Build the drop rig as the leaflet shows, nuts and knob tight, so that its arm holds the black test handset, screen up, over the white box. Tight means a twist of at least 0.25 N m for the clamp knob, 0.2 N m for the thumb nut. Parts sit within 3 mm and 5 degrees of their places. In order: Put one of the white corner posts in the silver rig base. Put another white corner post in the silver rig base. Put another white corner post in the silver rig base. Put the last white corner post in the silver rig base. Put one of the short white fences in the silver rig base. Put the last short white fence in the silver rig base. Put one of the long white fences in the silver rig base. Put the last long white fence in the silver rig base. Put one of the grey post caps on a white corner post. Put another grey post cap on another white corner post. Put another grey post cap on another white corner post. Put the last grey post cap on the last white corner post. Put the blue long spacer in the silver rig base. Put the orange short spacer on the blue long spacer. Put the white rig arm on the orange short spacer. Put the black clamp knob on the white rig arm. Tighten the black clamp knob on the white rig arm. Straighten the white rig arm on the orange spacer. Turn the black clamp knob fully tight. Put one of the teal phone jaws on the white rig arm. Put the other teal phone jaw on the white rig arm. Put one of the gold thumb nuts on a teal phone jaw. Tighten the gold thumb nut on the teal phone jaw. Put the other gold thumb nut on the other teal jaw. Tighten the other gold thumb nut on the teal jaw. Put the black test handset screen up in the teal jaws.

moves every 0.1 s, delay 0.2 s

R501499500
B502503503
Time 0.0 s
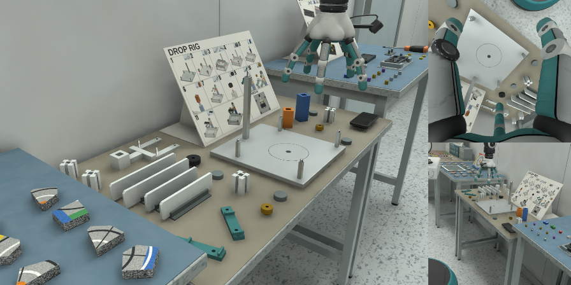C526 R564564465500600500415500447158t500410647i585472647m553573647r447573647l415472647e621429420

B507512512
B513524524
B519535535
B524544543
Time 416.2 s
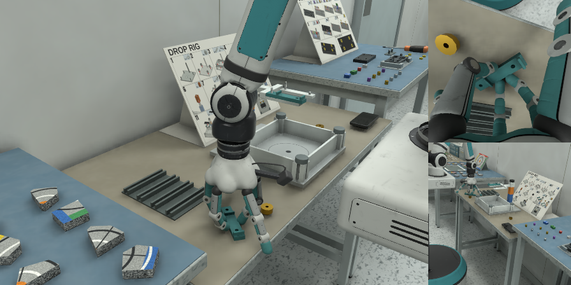C526 R509619401500600500403500476021t500482646i605466636m511515646r490516646l395466636e550463390

R501496500
R502494500i496501502
R502492501i495502503r501495498
R503489502
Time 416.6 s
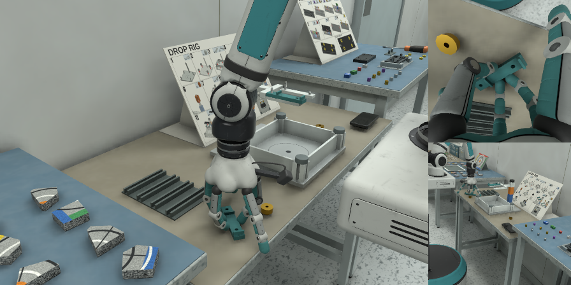C526 R509618401500600500403500476022t500482646i598468641m511516646r489516647l400467640e551463390

R503484503i495502502m498495498
R505478506
R508474510500498500500
R510470516500495500500i498501501
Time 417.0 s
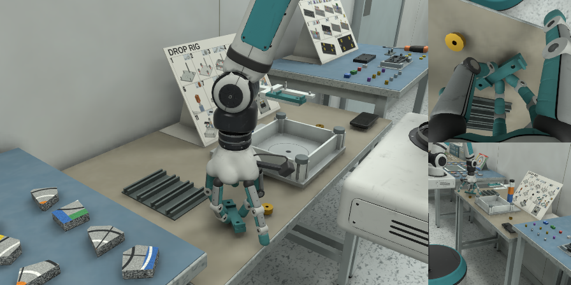C526 R510614402500600500403500476022t500482646i593470643m511516646r489515647l400467640e555461389

R512467520500494500500
R513466522500493500500
R515466522500492500500
R516465522500492499500
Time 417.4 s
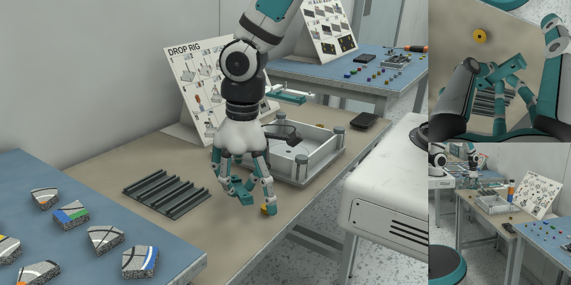C526 R513601408500600500404500471021t500482647i590471645m511516647r489515647l400467640e569455388

R517466523501493499500m499494497r501495497
R517469526501492500500
R516473528500492500500
R516476530500492499500
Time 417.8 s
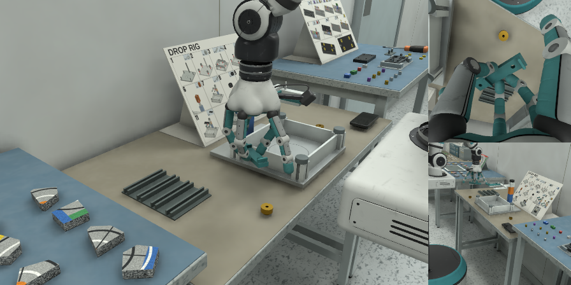C526 R520586418500600500408500460021t500481647i589471645m511515646r489515646l400467640e583451384

R517478532501491499500
R518479534501490499500
R519480535500491500500m500495498
R519482535500491500500
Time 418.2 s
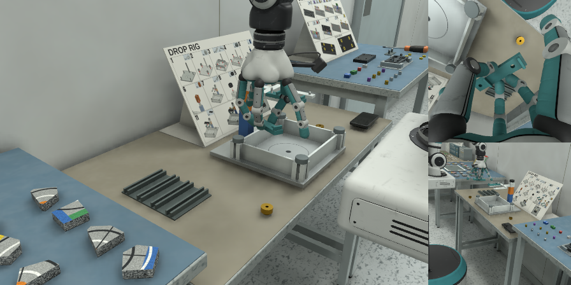C526 R527575431500600500415500448021t500481647i589471645m511515646r489515646l400467640e591451381

R520483534501491499500
R520482535501491499500
R521484535500492500500
R522489535500493500500
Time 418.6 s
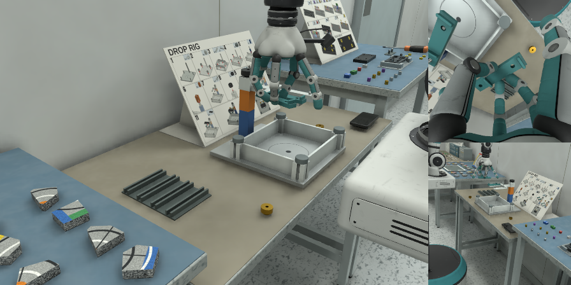C526 R535567446500600500423500437021t500481647i589471645m511515646r489515646l400467640e592451381

R522495537501493499500
R521500539501494499500
R521502539501494500500r500495498
R521501538501495500500
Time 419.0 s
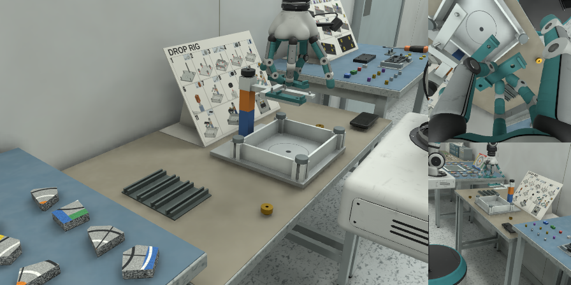C526 R544562462500600500431500428021t500481647i589471645m511515646r489515646l400467640e590451385

R519501532501496500500
R514502524501496500500
R509504516
R505506509
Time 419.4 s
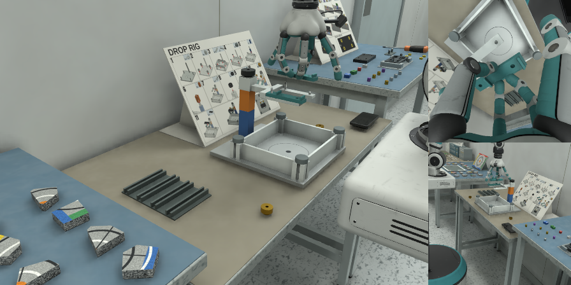C526 R552563478499600500436500423021t500481647i589471645m511515646r489515646l400467640e587452395

R503507505
R502507504
R502505503
R502504502m499496498r499496499
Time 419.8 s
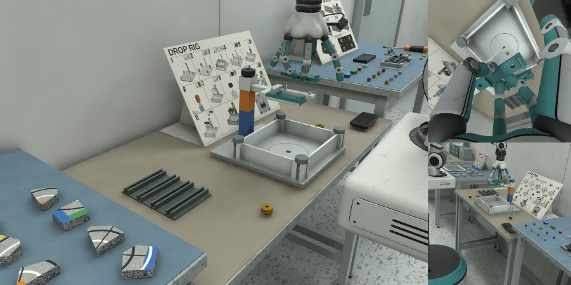C526 R555567483499600500438500421021t500481647i589471645m511515646r489515646l400467640e586454400

hold
hold
hold
hold
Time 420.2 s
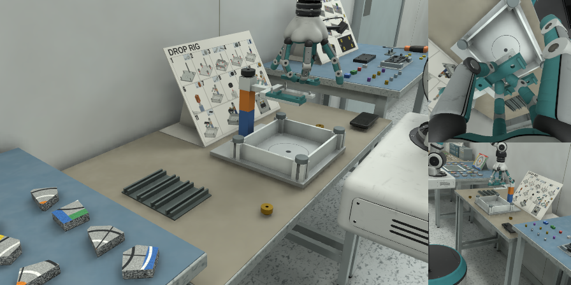C526 R555568484499600501438500422021t500481647i589471645m511515646r489515646l400467640e586454401

hold
R500500499t500508496m500495499r500496499
hold
hold
hold
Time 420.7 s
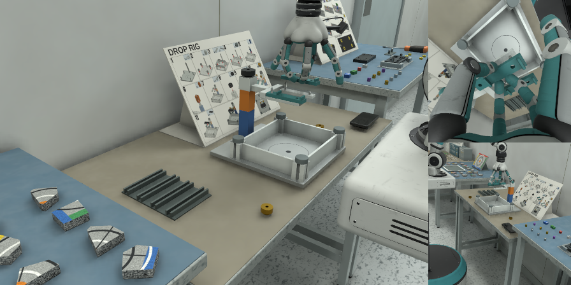C526 R555568484499600501438500422022t500481647i589471645m511515646r488515646l400467640e586454401

hold
R500499499501499499500
R500500499502499498500
R500501500502499497500
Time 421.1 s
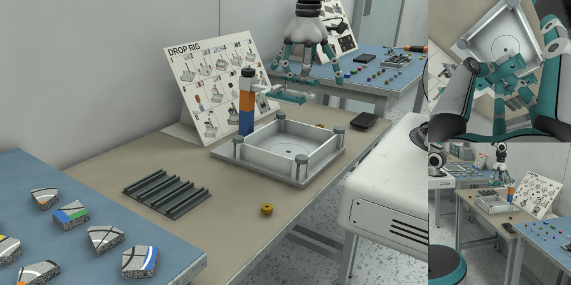C526 R555568484500600501438501421022t500481647i589471645m511515647r488515646l400467640e586454401

R500501500502499498500
R500501500502499499500
hold
hold
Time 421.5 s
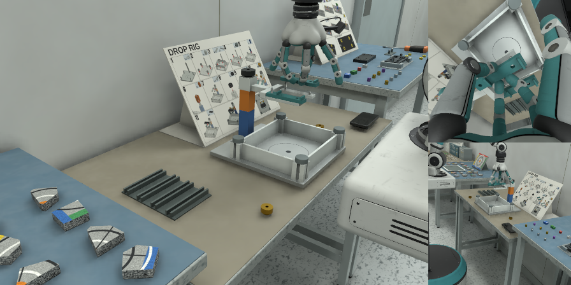C526 R555569484503600504439505421022t500481647i589471645m511515647r488515646l400467640e586454401

hold
R501499500499500500500
R502500499
R502501499499500500500
R501502500499500500500
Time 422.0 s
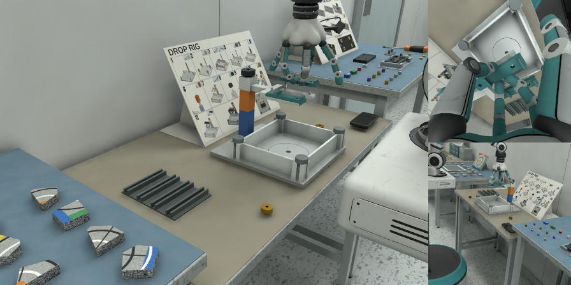C526 R555569484503600504440505420022t500481647i589471645m511515647r488515646l400467640e586454401

R501502500499500500500
R501503500
R501503500
R501503500
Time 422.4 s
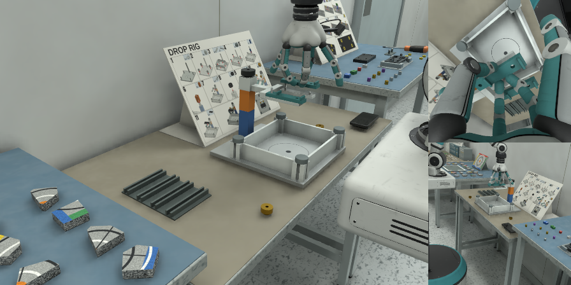C526 R555570484503600502440504420022t500481647i589471645m511515647r488515646l400467640e585454402

R500503500
R500503499
R500503499
hold
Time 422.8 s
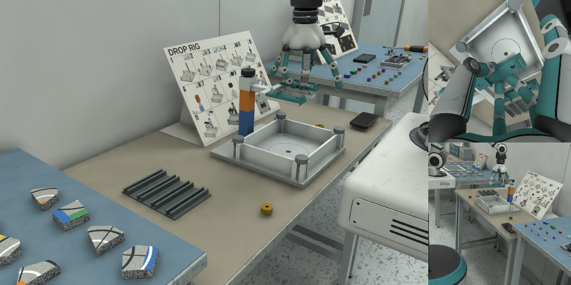C526 R555572484503600502440504420022t500481647i589471645m511515647r488515646l400467640e585455403

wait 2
R501500500m500494497r501496498
R501501500
R501502499
R501502499
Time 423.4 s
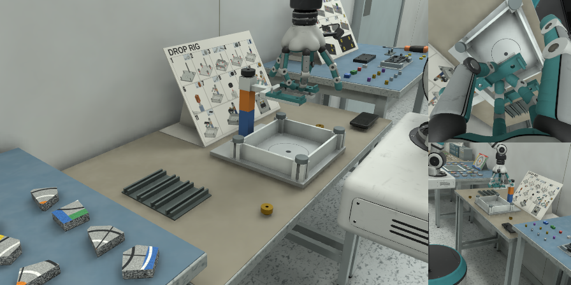C526 R555573484503600502440504420022t500481647i589471645m511515647r488515646l400467640e585455403

R501502500
R501502500
R500503500
R500503499
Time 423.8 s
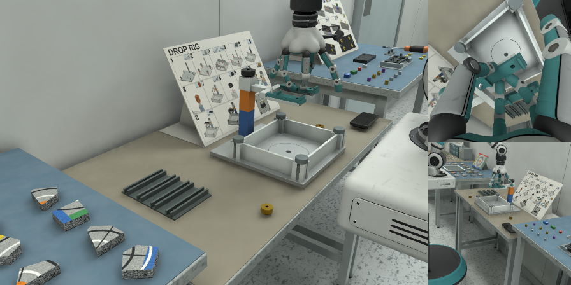C526 R555574484503600502440504420021t500481647i589471645m511515646r489515646l400467640e584455404

R501502499
R502501499
hold
R501500500
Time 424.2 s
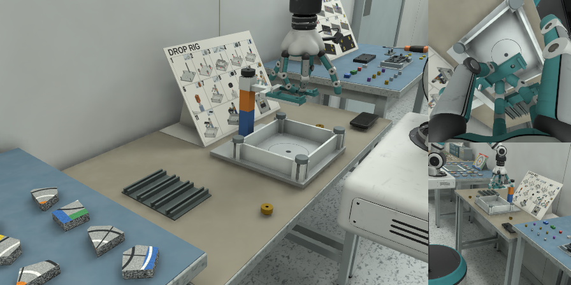C526 R555575484503600502440504420021t500481647i589471645m511515646r489515646l400467640e584455405

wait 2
Rt500506497m500496499r500497499
Rt500502499m500499500r500499500
Rt500499500m500501500r500501500
hold
Rt500499500m501500500r499501500
Rt500499500m501501500
Rt500497500m503502500r497502500
Rt500493500i508497496m506506500r495505500l496499497
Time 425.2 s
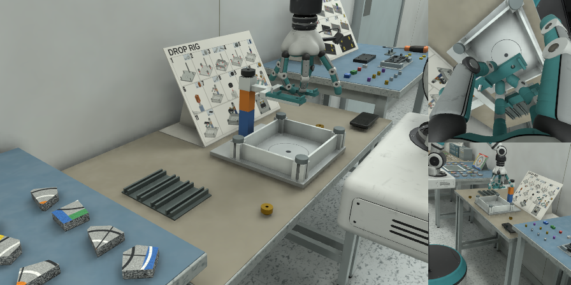C526 R555576484503600502440504420024t500480647i589471645m511517646r489517646l400467640e584455405

Rt500491500i515495491m506508500r494507500l492497493
Ri516495490m504506500
Ri514495490l494498495
Ri510497492l495498496
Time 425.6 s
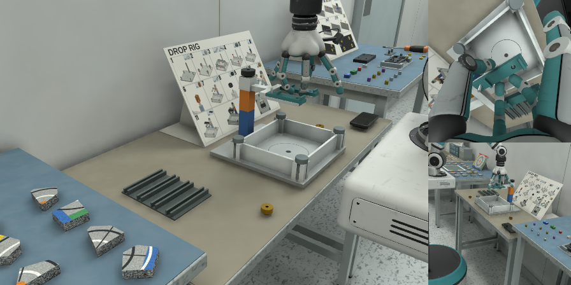C526 R555576484503600502440504420036t500474647i596469642m516521646r485521646l398467639e584455405

Ri507497494
Rl491497492
Rl493498494
R500497499l496499496
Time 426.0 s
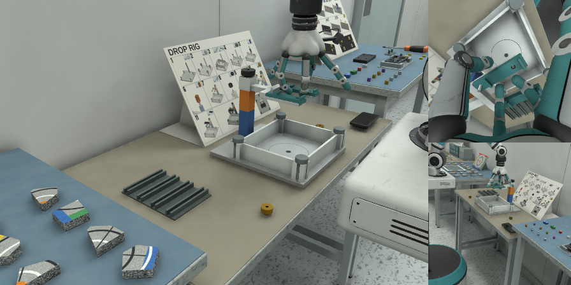C526 R555576484503600502440504420044t500470647i611464631m518524646r482524646l393465634e584455405

R500495499l498500498
R501492499
R502488497
R504482492
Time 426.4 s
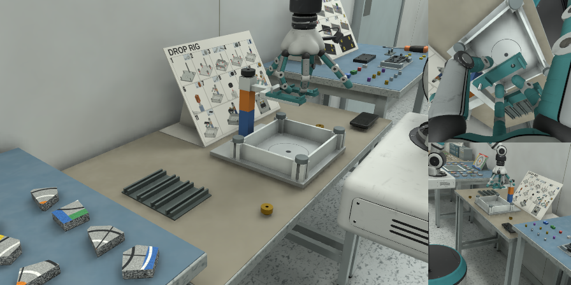C526 R555575484503600502440504420044t500470647i612463629m518524646r482524646l388464630e584455404

R505479488
R506480488
R506485491
R504492496
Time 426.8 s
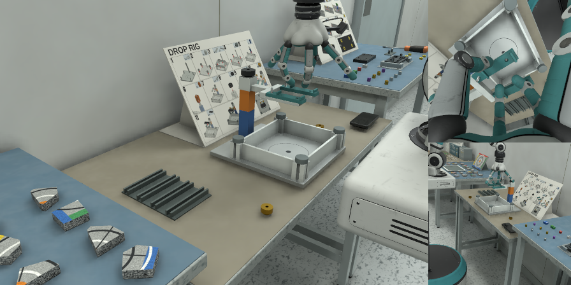C526 R556567481503600503440504420044t500470647i612463629m518524646r482524646l387464629e587453396

hold
hold
hold
R501499499
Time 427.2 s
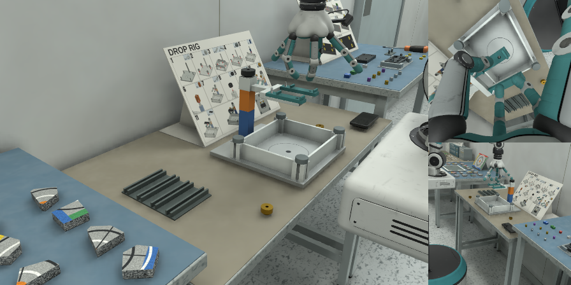C526 R557564479503600503440504420044t500470647i612463629m518524646r482524646l387464629e588452394

Rt500491503i497501503m505507503r495507503l504501504
Rt500475505i488504510m516523506r484523506l512504510
Rt500457503i479507514m526536503r472538503l521507515
Rt500450497i477508514m529541497r472539498l524508514
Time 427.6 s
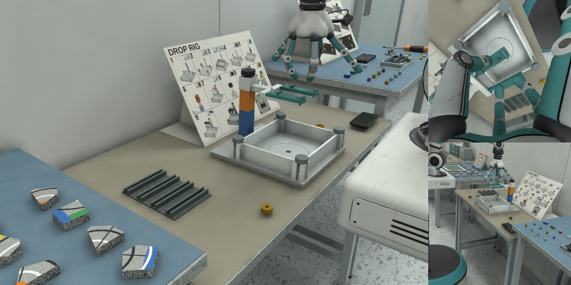C526 R558564479503600502440504420053t500465648i611464630m520527648r480527648l388464630e588452394

Rt500465495i483506509m522529495r479529494
Rt500481495
hold
Rm501502499
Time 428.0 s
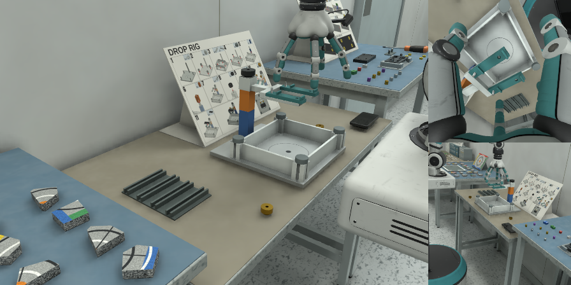C526 R558564479503600502440504420155t500414648i588472646m550569648r450569648l413472646e588452394

Rr499501500
R500500499t500506500i498501500m499499499r501498500l503501500
R498500493500499500500t500510500i495502500m497496499r504495500l506502500
R495501484t500513500i492502500m495494500r506492500l509503500
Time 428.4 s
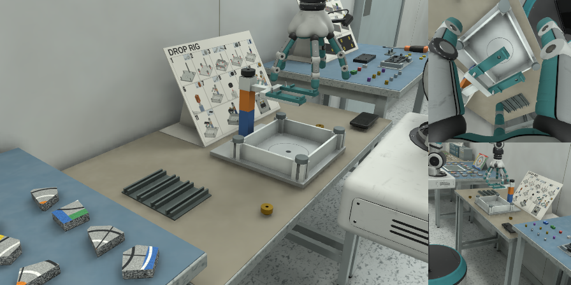C526 R557564479503600502440504420158t500410646i586472647m553572647r447573646l414472646e588452394

R490502473500498501500t500510500i491503500m494492500r506492500l510503500
R487503465499496502500t500507500i490503500m494492500r506492500l510503500
R485503459499495502500t500505500i490503500m494491500r506492500l510503500
R483504456499496501500t500504500i490503500m494491500r507491500l510503500
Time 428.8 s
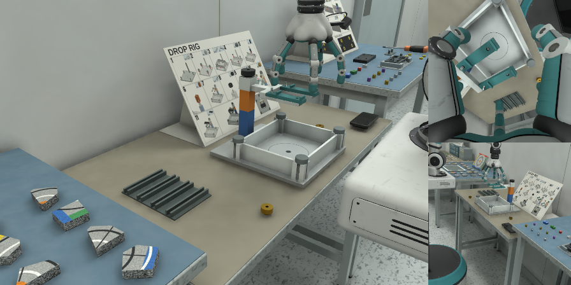C526 R554565470503600502442503419140t500424647i576475647m547564647r454563647l425476646e589452390

R483506456499496501500t500504500i490503500m494491500r507491500l511503500
R483509457498495502500t500505500i490503500m493491500r507491500l511504500
R483514459498494501500t500507500i490503500m493491500r507491500l511504500
R483520462499494501500t500508500i489504500m493491500r507490500l511504500
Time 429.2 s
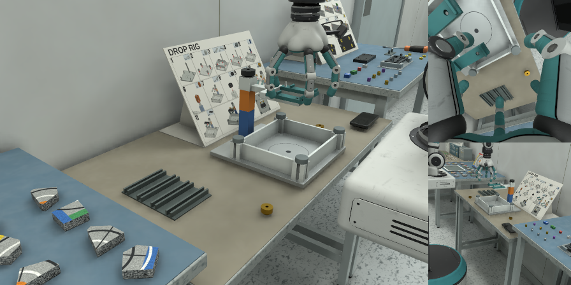C526 R546568449501600501449501414116t500431647i563480647m538553647r463552647l439480646e594450378

R483526464499494501500t500508500i489504500m493490500r507490500l511504500
R483530465499493501500t500508500i489504500m493490500r507490500l512504500
R484532465499493500500t500508500i489503500m493490500r507490500l511503500
R485532465500493500500t500509500i489503500m493490500r507490500l511503500
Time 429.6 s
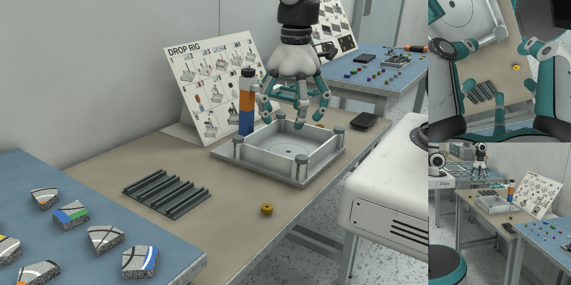C526 R539577435500600501456501410095t500439647i552483647m531543647r470542647l450484646e595450378

R485532466500493501500t500510500i489504500m493490500r507490500l511503500
R485532469499494501500t500511500i489504500m493490500r507491500l511504500
R487533476499496501500t500511500i489504500m493491500r504494500l511504500
R489533484t500511500i494502500m497496500r503495500l505502500
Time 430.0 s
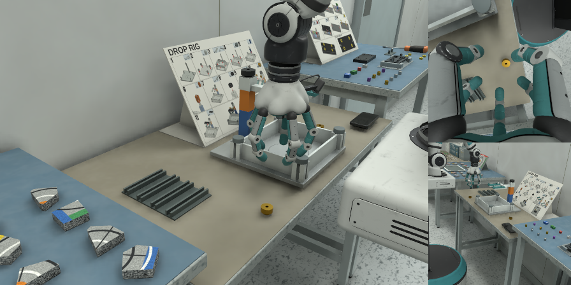C526 R532591419501600501466501406068t500450647i539487647m523531647r478531647l463488647e588451382

R493529490500499501500t500511500i494502500m497496500r503496500l505501500
R497524494t500511500i496501500
R500518498t500502499i494502498m497496498r503496498l505501498
R501513500t500506498i488504496m493490496r507491496l511504496
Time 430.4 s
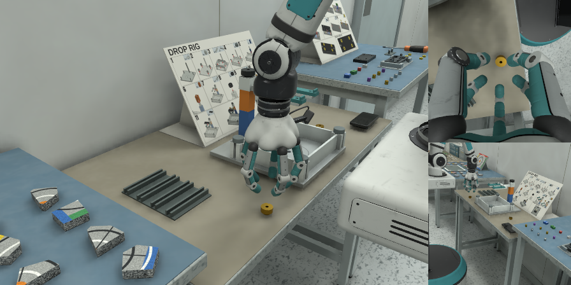C526 R528605413500600501469501405049t500464647i530490647m518525647r482525647l471491647e574453388

R501509501t500502500i499500500m499500500r499500500l500500501
R501506501t500503499i497501499m499498499r501498499l501501499
Rt500507498i493502497m496494497r504494497l507502497
Rt500501501i504499501m502503501r498503501l497499501
